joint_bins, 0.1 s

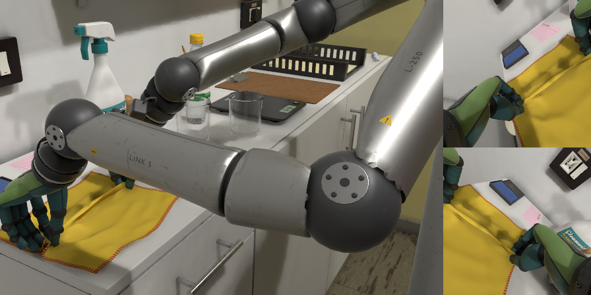R joints 63 -19 -89 46 29 -64 75, 588 226 15, 0 3 -100, 100 7 0, 1, tips 15 33 125, 21 49 125, 4 49 125, -12 47 122, -27 49 109. L joints 21 46 -16 84 49 -58 3, 586 423 16, -1 -3 -100, -100 7 1, 0, tips 15 -37 125, 21 -52 126, 4 -50 126, -13 -47 122, -28 -49 109. Camera 102 898 424, 36 -85 -39, -92 -40 1

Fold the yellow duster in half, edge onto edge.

128 128 128 129 128 127 128 0 128 131 127 128 128 128 128 128 128 128 128 128 128 128 128 128 128 128 129 128 127 128 0 128 126 128 128 129 128 128 128 128 128 128 128 128 128 128
